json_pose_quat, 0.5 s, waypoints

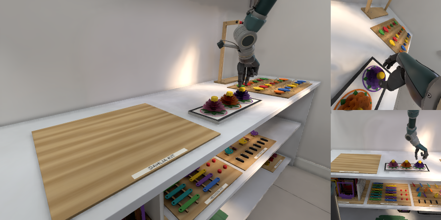R 262 -699 99, 0 0 -100, -10 -100 0, 44, tips 15 17 125, 24 77 126, 6 76 125, -10 40 66, -21 39 59. Base. Camera 100 158 261, 54 -77 -35, -82 -57 -2
{"arm": {"position": [0.262, -0.699, 0.099], "rotation": [0.002, -0.999, 0.048, 0.001], "gripper": 0.044, "thumb": [0.015, 0.017, 0.125], "index": [0.024, 0.077, 0.126], "middle": [0.006, 0.076, 0.125], "ring": [-0.010, 0.040, 0.066], "little": [-0.021, 0.039, 0.059]}, "base": [0.000, 0.000, 0.000]}

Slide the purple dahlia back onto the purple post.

{"arm": {"position": [0.263, -0.698, 0.101], "rotation": [0.003, -0.999, 0.048, 0.001], "gripper": 0.045, "thumb": [0.014, 0.016, 0.125], "middle": [0.007, 0.076, 0.125], "ring": [-0.010, 0.041, 0.066], "little": [-0.021, 0.039, 0.060]}}
